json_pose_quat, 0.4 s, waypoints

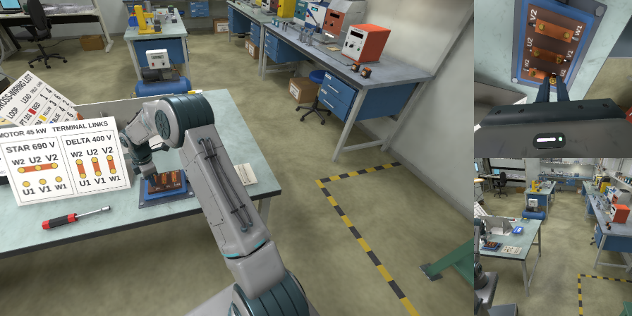R 652 107 73, 1 1 -100, -100 -9 -1, 12. Base. Camera -4 108 723, 63 -38 -68, -51 -86 0
{"arm": {"position": [0.652, 0.107, 0.073], "rotation": [0.006, -0.740, 0.673, -0.002], "gripper": 0.012}, "base": [0.000, 0.000, 0.000]}

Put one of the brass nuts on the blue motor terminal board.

{"arm": {"position": [0.651, 0.106, 0.072], "rotation": [0.000, -0.349, 0.937, -0.001], "gripper": 0.000}, "base": [0.000, 0.000, -0.001]}
